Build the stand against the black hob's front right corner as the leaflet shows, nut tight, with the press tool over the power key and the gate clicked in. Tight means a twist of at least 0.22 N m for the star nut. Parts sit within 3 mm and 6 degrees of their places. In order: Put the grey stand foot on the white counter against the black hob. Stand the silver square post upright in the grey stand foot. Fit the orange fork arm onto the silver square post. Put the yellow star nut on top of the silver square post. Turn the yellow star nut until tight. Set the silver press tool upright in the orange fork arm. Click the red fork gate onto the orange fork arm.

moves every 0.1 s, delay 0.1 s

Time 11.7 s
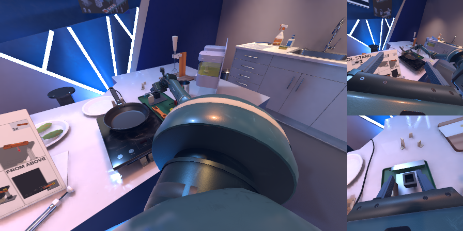C538 R472602456450557565579500561059e525578349 L385519224519507598598504481110e415572142 E432538

R498524509
R497522508
R497520507
R496518505500500500500
R496511503
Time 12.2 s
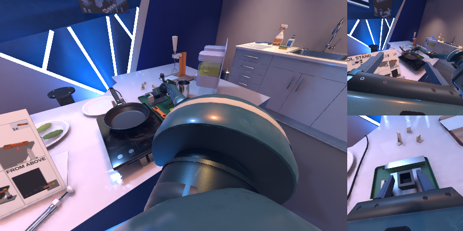C538 R472613460451557566580500560059e516574351 L385519224519507598598504481110e415572142 E432538

R498504501
hold
hold
hold
hold
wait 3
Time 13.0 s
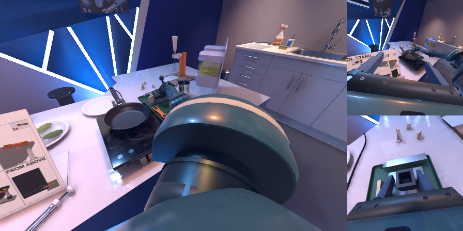C538 R471616461451557566580500560059e513571352 L385519224519507598598504481110e415572142 E432538

R501500500
hold
R501500500
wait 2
R500500500500500500460
R500500500500500500460
R500500500500500500460
